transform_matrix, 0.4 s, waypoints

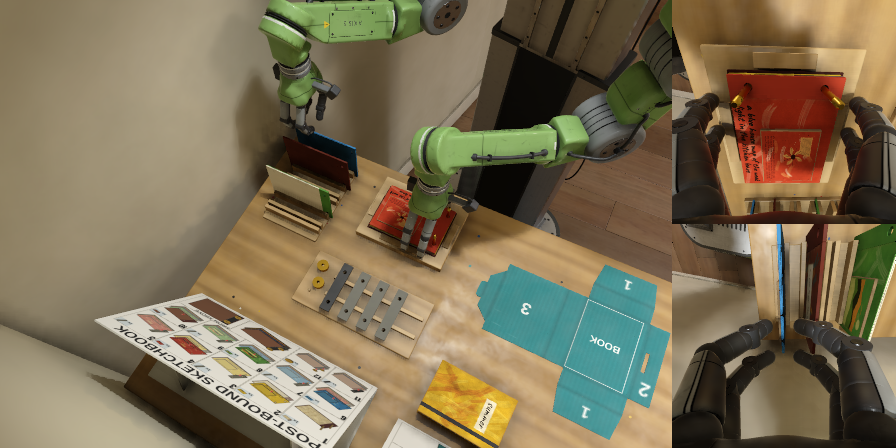R 355 -311 154, 0 0 -100, 98 21 0, 20, tips 19 -18 147, 18 17 146, -18 18 146, -18 -18 146. L 340 1 32, 3 1 -100, 98 22 3, 126, tips 18 72 147, 18 -72 147, -18 -72 146, -18 72 147. Base. Camera 779 252 1014, -28 -36 -89, -66 75 -9
right matrix: -0.214 0.977 -0.002 0.355 0.977 0.214 -0.002 -0.311 -0.002 -0.003 -1.000 0.154; gripper: 0.020; thumb: 0.019 -0.018 0.147; index: 0.018 0.017 0.146; middle: -0.018 0.018 0.146; ring: -0.018 -0.018 0.146
left matrix: -0.217 0.976 0.025 0.340 0.976 0.216 0.011 0.001 0.005 0.027 -1.000 0.032; gripper: 0.126; thumb: 0.018 0.072 0.147; index: 0.018 -0.072 0.147; middle: -0.018 -0.072 0.146; ring: -0.018 0.072 0.147
base: 0.000 0.000 0.000

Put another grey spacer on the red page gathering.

right thumb: 0.019 -0.019 0.146; index: 0.018 0.018 0.146; ring: -0.018 -0.017 0.147
left matrix: -0.217 0.976 0.016 0.340 0.976 0.216 0.009 0.000 0.005 0.018 -1.000 0.048; thumb: 0.018 0.073 0.147
